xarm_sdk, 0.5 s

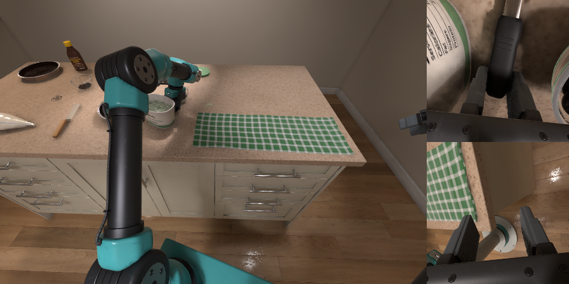R 747 -477 1041, 25 49 -84, 26 -87 -43, 55. L 669 464 939, -24 11 -97, 94 -21 -25, 28. Camera 44 27 1500, 63 23 -74, 35 -94 0
right.set_servo_cartesian([747.0, -476.9, 1041.3, -153.0, -20.2, 7.0])
right.set_gripper_position(500)
left.set_servo_cartesian([669.3, 464.5, 938.7, -165.3, -2.9, 76.5])
left.set_gripper_position(254)

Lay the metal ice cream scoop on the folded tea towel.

right.set_servo_cartesian([747.0, -476.8, 1041.4, -153.0, -20.2, 7.0])
left.set_servo_cartesian([677.2, 453.9, 976.8, -165.4, -3.1, 76.4])
left.set_gripper_position(0)
